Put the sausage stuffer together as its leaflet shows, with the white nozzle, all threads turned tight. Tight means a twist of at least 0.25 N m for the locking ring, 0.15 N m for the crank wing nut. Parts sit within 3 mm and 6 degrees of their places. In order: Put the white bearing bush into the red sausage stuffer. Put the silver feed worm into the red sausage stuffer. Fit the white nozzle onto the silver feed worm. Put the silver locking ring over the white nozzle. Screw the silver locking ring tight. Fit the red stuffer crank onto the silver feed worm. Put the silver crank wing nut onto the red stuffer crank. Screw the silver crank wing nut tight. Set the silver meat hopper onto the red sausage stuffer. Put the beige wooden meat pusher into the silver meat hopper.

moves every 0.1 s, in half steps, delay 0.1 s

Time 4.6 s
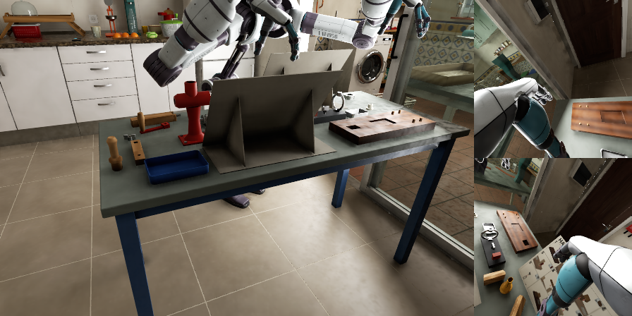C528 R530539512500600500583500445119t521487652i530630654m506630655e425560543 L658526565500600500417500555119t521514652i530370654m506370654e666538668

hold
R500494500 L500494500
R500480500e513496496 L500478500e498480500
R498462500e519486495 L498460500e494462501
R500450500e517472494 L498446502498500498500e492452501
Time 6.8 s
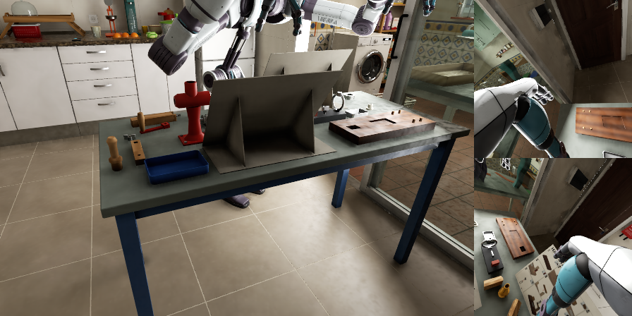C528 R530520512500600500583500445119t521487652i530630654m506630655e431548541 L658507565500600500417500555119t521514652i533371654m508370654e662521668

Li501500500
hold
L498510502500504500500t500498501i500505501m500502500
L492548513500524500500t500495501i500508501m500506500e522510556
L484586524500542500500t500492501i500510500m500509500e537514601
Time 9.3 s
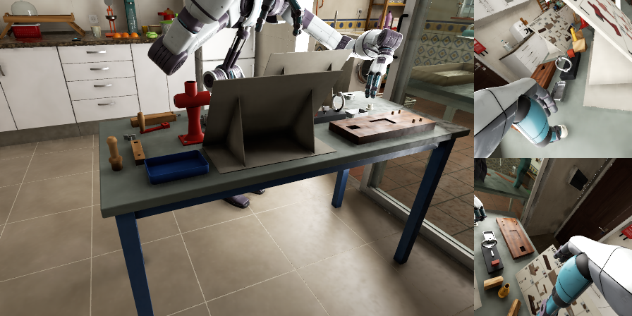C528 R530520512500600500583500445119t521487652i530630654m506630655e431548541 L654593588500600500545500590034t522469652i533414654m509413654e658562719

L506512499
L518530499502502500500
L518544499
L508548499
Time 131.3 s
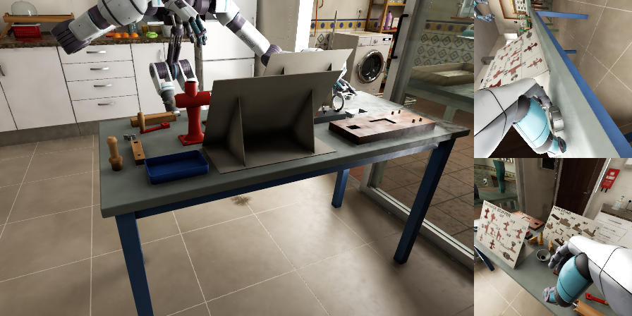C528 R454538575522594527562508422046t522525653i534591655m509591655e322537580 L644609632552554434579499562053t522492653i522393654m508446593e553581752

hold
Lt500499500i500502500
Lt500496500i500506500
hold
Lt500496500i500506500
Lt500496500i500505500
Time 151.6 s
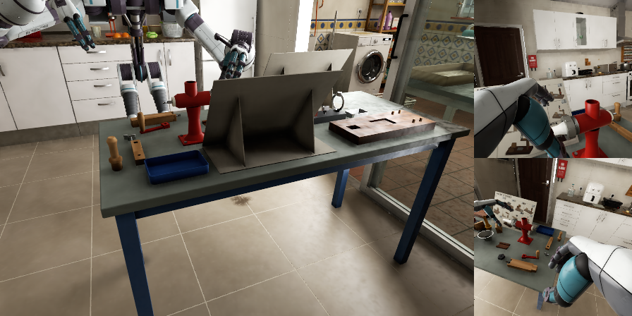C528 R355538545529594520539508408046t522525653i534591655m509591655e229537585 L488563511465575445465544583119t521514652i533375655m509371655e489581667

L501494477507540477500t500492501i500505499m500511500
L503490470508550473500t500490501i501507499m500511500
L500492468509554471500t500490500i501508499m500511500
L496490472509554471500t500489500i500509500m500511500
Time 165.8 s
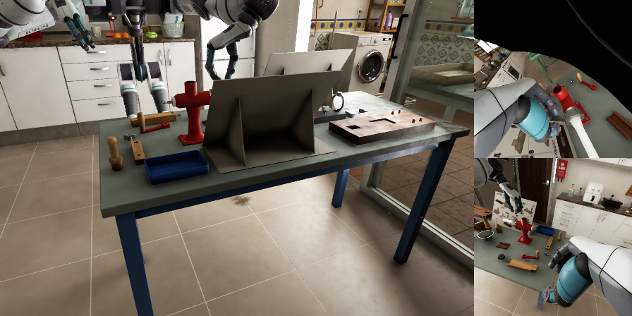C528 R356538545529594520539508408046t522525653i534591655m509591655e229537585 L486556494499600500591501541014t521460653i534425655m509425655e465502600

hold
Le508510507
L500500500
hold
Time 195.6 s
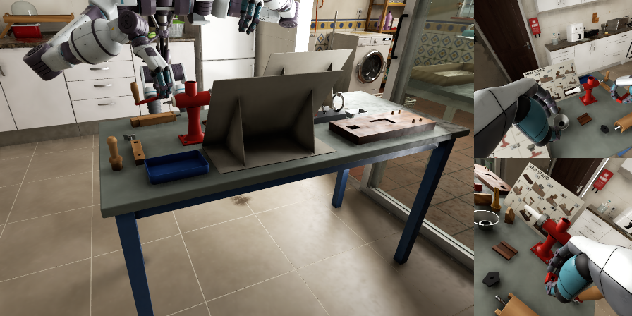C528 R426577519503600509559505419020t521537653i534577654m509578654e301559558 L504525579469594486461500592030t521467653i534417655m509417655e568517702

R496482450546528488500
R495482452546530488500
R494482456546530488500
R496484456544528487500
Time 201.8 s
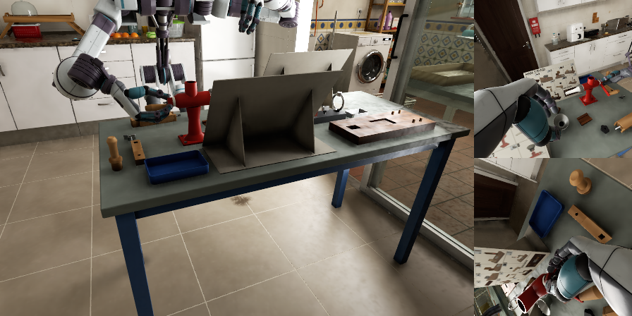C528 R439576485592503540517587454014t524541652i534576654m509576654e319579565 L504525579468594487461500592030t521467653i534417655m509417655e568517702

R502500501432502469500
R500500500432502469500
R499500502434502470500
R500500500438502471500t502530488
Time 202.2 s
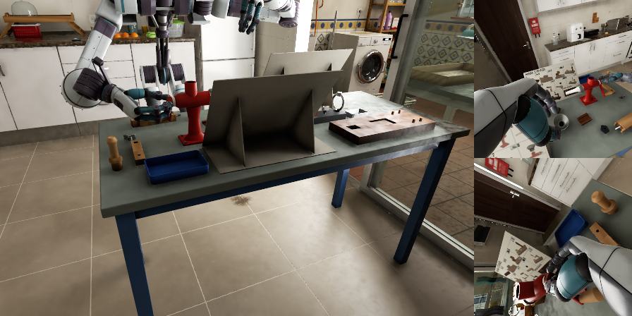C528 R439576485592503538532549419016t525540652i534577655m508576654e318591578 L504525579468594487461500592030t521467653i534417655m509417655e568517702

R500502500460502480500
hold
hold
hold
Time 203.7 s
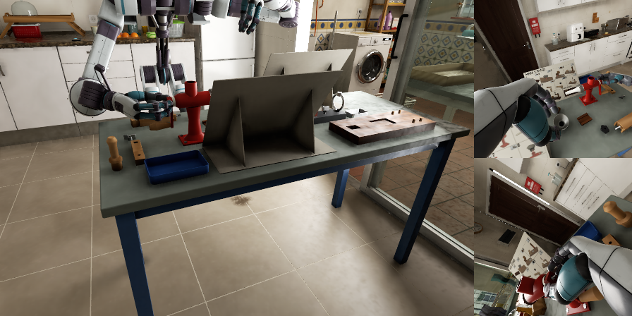C528 R439576485593501537535525410031t524532653i534584654m508583654e323598586 L504525579469594487461500592030t521467653i534417655m509417655e568517702

Rt499494500
Rt499498500i500501500
hold
hold
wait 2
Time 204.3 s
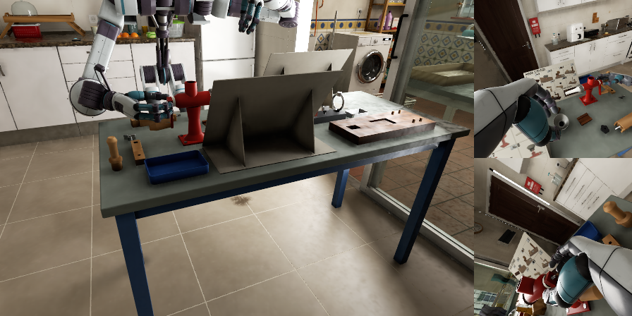C528 R439576485593501537535525410050t521523653i534593655m509594654e323598586 L504525579469594487461500592030t521467653i534417655m509417655e568517702

R487500496
R463502486
R444502477
R439502474
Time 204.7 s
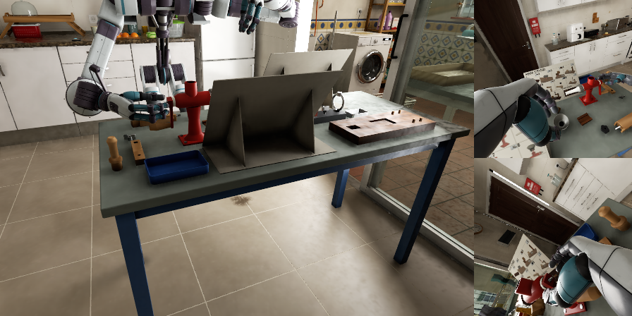C528 R434576483593501537535525410050t521523653i534593655m509594654e322598586 L504525579468594487461500592030t521467653i534417655m509417655e568517702

R444492477500498500500
R450478479
R461462483
R472446489
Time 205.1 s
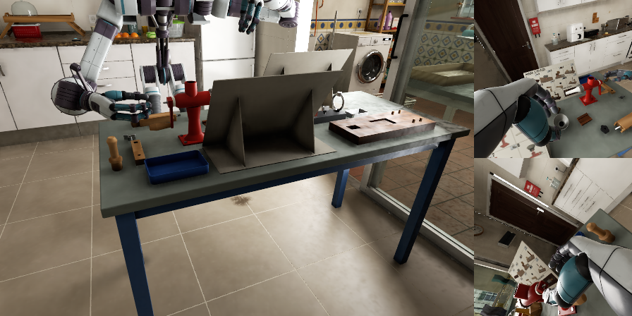C528 R422574478593501537536525410050t521523653i534593655m509594654e317595584 L504525579469594487461500592030t521467653i534417655m509417655e568517702

R480432502497500503500
R480428516492498510500
R477428539487496521500
R471434562479494533500
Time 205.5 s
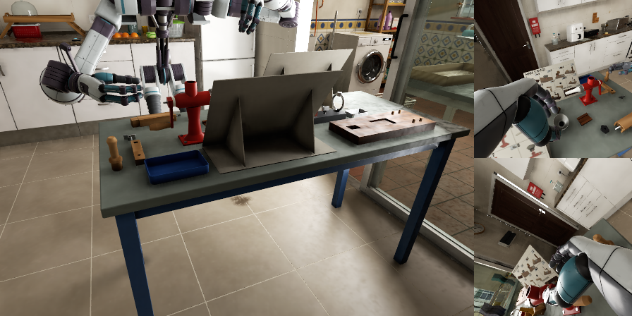C528 R417559479592508538535523409050t521523653i534593655m509594654e311590581 L504525579468594487461500592030t521467653i534417655m509417655e568517702

R467440580474492540500
R467442586474492542500
R472444585473492544500
R479446584473490544500
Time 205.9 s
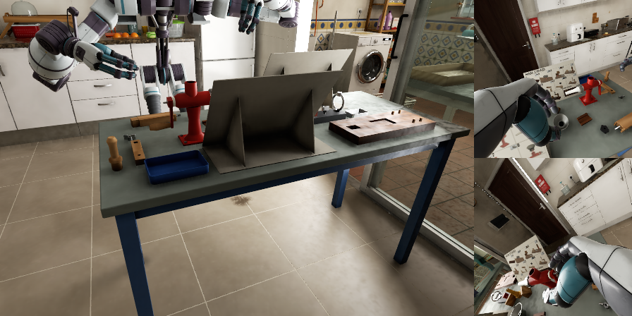C528 R410548496584541537533516407050t521523653i534593655m509594654e291577580 L504525579468594487461500592030t521467653i534417655m509417655e568517702

R481446582473490544500
R479448582473490544500
R477446583473490544500
R479444584473490544500
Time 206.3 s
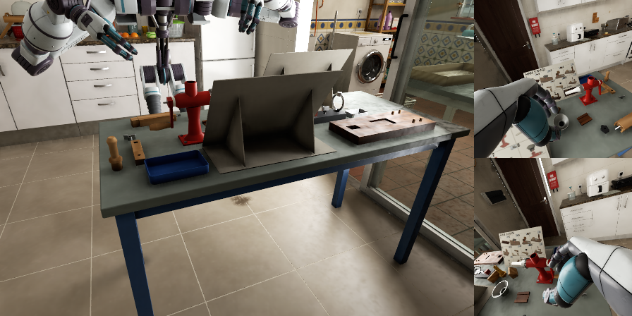C528 R405538514563572529535508406050t521523653i534593655m509594654e278559576 L504525579468594487461500592030t521467653i534417655m509417655e568517702

R480444586473490544500
R477444587473490544500
R480456567480492534500
R489478532492496518500
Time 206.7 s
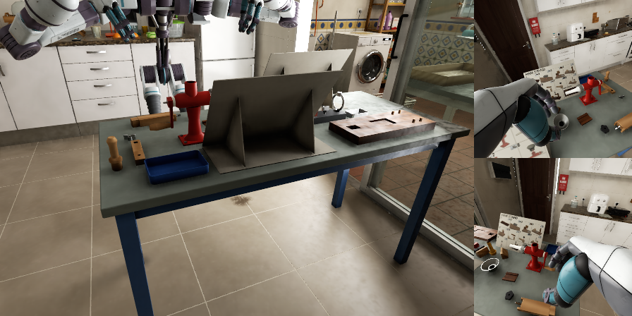C528 R398527532536592514539499408050t521523653i534593655m509594654e273541570 L504525579469594487461500592030t521467653i534417655m509417655e568517702

hold
hold
hold
R500500500
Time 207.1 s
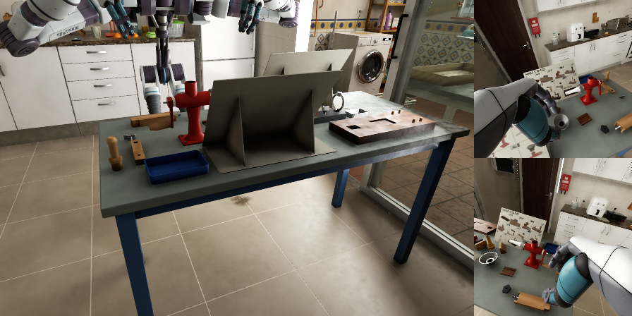C528 R397526533531594513539500408050t521523653i534593655m509594654e274538567 L504525579469594487461500592030t521467653i534417655m509417655e568517702

hold
R502500501
R502500501
hold
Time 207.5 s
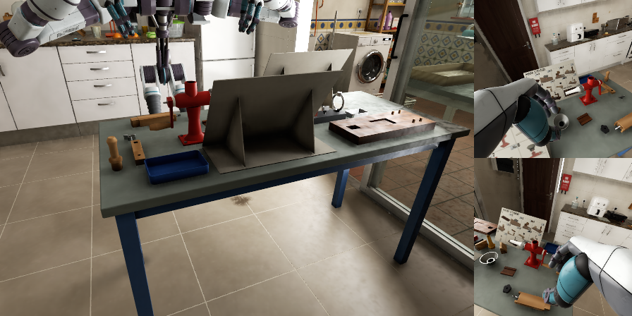C528 R398526534531594514540500408050t521523653i534593655m509594654e274538567 L504525579469594487461500592030t521467653i534417655m509417655e568517702

hold
hold
R506540475498502506500t500505500i500497500m500497500
R511582449496504511500t500506500i500495500m500496500
R513604435496504513500t500506500
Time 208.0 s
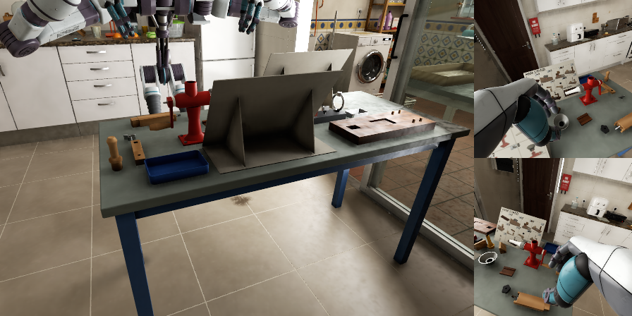C528 R398529532530595513539500408049t521524653i534592655m509593654e275539567 L504525579469594486461500592030t521467653i534417655m509417655e568517702

R511602434494504513500t500505500i500495500m500496501
R509598440494506513500i500496500m500496501
R506594443494506513500m500496500
R506594445494506513500t500503499m500499499
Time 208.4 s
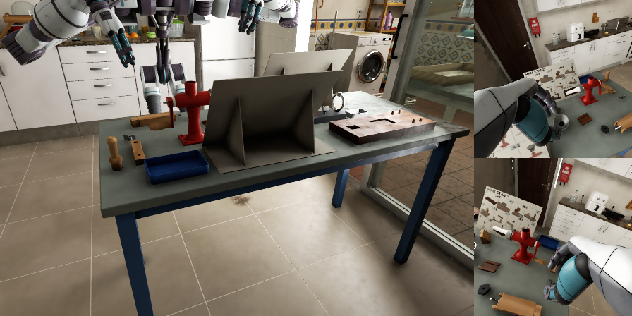C528 R400550518521597510536501407036t522530653i534586655m509588655e279547567 L504525579469594487460500592030t521467653i534417655m509417655e568517702

R506594445494506513500t500507499i499497500m500497499
R505592447492504512500t500499500i500499500m500499500
R504592451492504512500t500498500
R503590453494504513500i500501500
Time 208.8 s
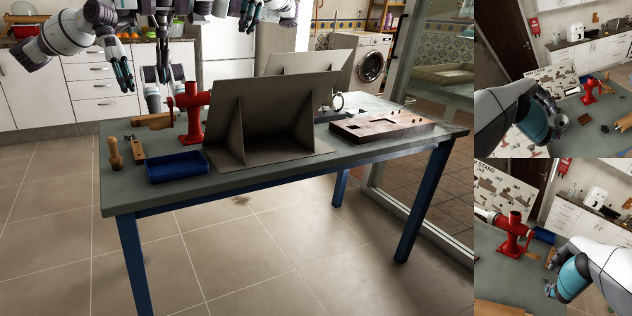C528 R401570506512599506533501406029t522535653i533583655m509585654e283554567 L504525579469594487460500592030t521467653i534417655m509417655e568517702

R506586451494504513500i500501500e527526496
R507584447494506513500e530524493
R508576450494504511500
R506548468496502507500
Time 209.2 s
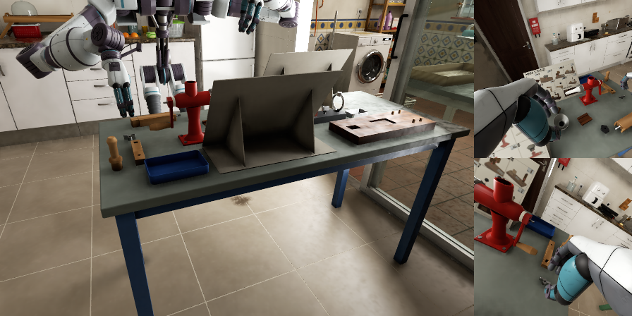C528 R401589495503600502530501404033t522532653i534584655m509585654e289560567 L504525579469594487460500592030t521467653i534417655m509417655e568517702

R502516488
hold
hold
R500524500498506499500
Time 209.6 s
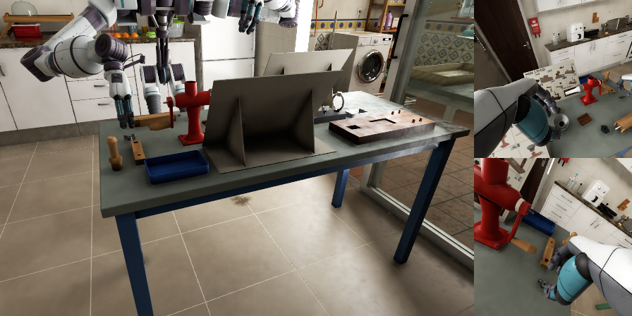C528 R402595491500600500529500404033t522532653i534585655m509585654e292562566 L504525579469594487461500592030t521467653i534417655m509417655e568517702

R498544499498512499500
R498552499500512500500
R498542499500510500500
R498534499500506500500
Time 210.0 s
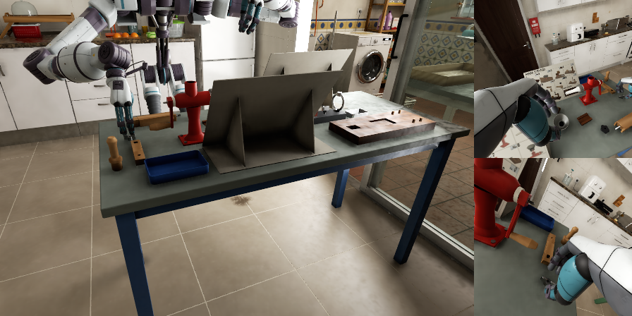C528 R402602491500600500522500403033t522532653i534585655m509585654e293566568 L504525579469594487461500592030t521467653i534417655m509417655e568517702

R500524500
R501512498
hold
R500500500
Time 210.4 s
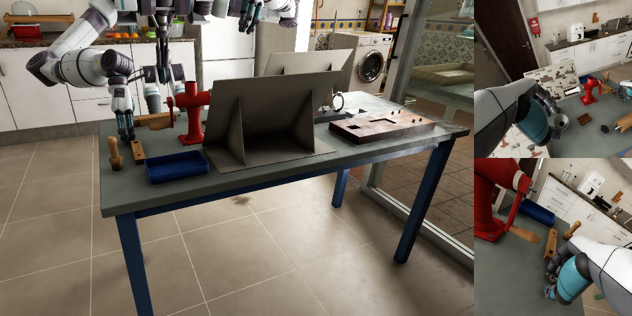C528 R402607491500600500520500402033t522532653i534585655m509585654e294568570 L504525579469594487461500592030t521467653i534417655m509417655e568517702

hold
Rt500501500i500499500m500499500
Rt500504500i500495500m500495500
hold
Ri500495500m500495500
Rt500503500i500495500m500495500
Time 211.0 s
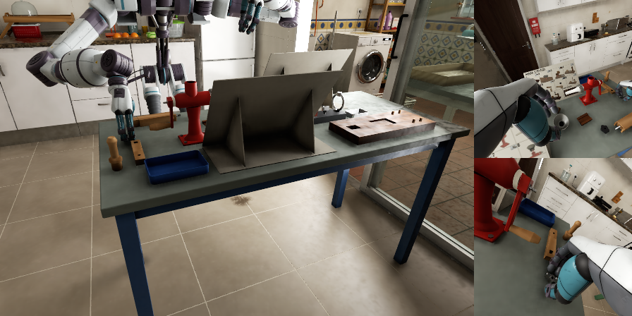C528 R402607491500600500520500402026t522534653i534581655m509581654e294568570 L504525579469594487461500592030t521467653i534417655m509417655e568517702

Ri500495500m500495500
Rt500503500i500495500m500495500
Rt500503500i500495500m500495500
Rt500503500i500495500m500495500
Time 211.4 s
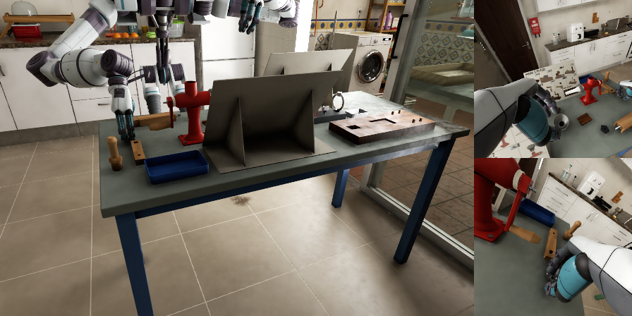C528 R402607491500600500520500402018t522537653i534575655m509576654e294568570 L504525579469594487461500592030t521467653i534417655m509417655e568517702

Rt499503500i500495500m500495500
Rt499504500i500495500m500495500
Ri500494500m500495500
Rt501504499i499497499m500498499
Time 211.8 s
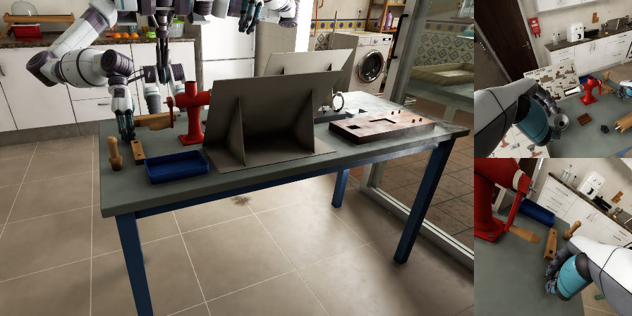C528 R402607491500600500520500402009t521540653i534570655m509570655e294568570 L504525579469594487461500592030t521467653i534417655m509417655e568517702

Rt502517495i498492497m499493496
Rt504529489i497488494m499488493
Rt504532486i497486493m499486492
Rt504532487i497484493m499484492
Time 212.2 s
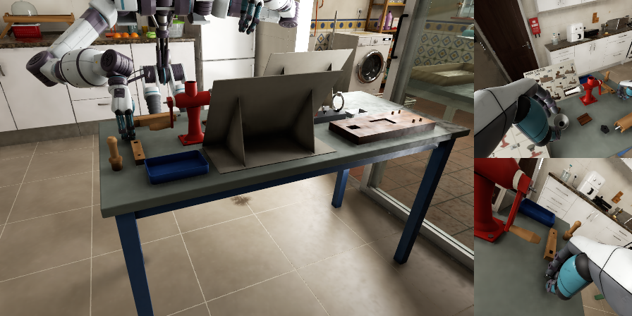C528 R402607491500600500520500402005t522542653i533567655m509568654e294568570 L504525579469594487461500592030t521467653i534417655m509417655e568517702

R500496500
R502478501t502526490i497486495
R503450503t502526490i496484494m497483491
R501432503t502524491i496485494m497484492e498474480
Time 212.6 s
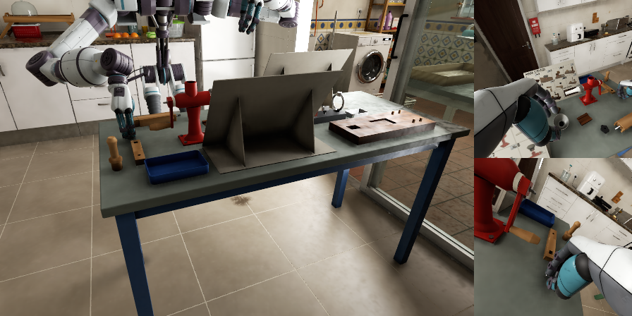C528 R402605491500600500520500402000t523547651i534567654m511568655e294568569 L504525579469594487461500592030t521467653i534417655m509417655e568517702

R497428503t501519494i497488495m497488494
R496428499t501519493
R499430497
R500430500
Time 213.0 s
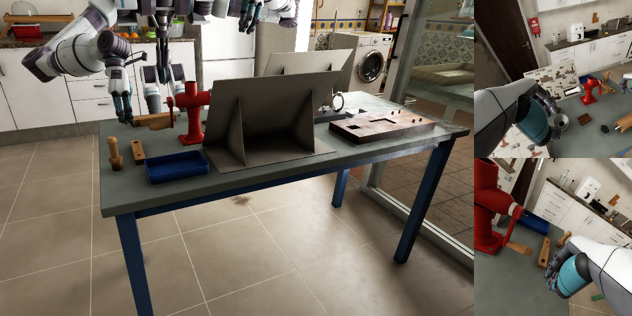C528 R401590492500600500520500402000t522545652i534566655m509566654e293562565 L504525579469594487461500592030t521467653i534417655m509417655e568517702

R501438503
R501460503
hold
R498498499
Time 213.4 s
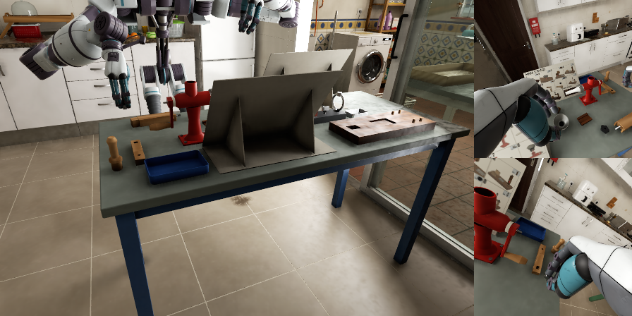C528 R402578492500600500520500402000t522545652i534566655m508566654e295559562 L504525579469594487461500592030t521467653i534417655m509417655e568517702

hold
hold
hold
R508500494509502486500e497500501 L470528463498522480500t500498500i500505500m500504500
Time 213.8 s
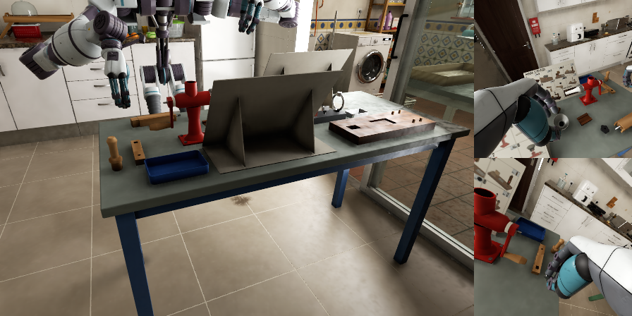C528 R401578492500600500520500402000t522545652i534566655m508566654e295559562 L504525579469594487461500592030t521467653i534417655m509417655e568517702

R515500488517506474500 L439556425496544461500t500496500i500506500m500505500
R515502480523508470500t501522492i497487495 L418568405497552453500i500506500m500505500
R513502479523508470500t501521492i497488495 L416566409497552453500t500496500i500506500m500505500e471550351
R514496484521508469500t502523491i497487494m500489494 L418562418495552452500t500496500i500506500m500505500e466536367
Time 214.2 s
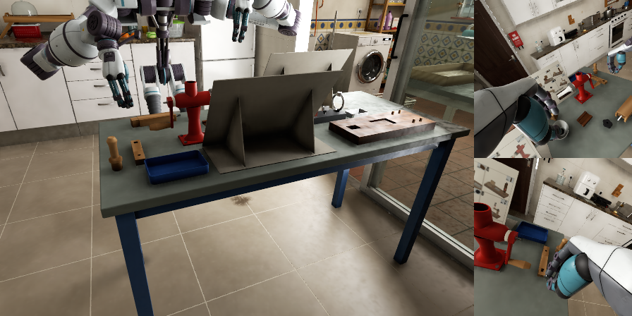C528 R405577490515598510517508402000t522546652i534566655m508566654e295560562 L494535567488599491486508599022t521464653i534422655m509421655e566528680

R517494487521506469500t502526489i496485493m499487493 L421556426493552451500t500496500i500506500m500505500
R518494485521506469500t503529488i496484493m499486492 L420556425493552451500t500496500i500507500m500505500
R516500484520508471500 L418564422494552454500t500496500i500507500m500505500
R514502484520508471500t503530488i497482493m499485492 L421566419496550456500t500496500i500506499m500505500e451516400
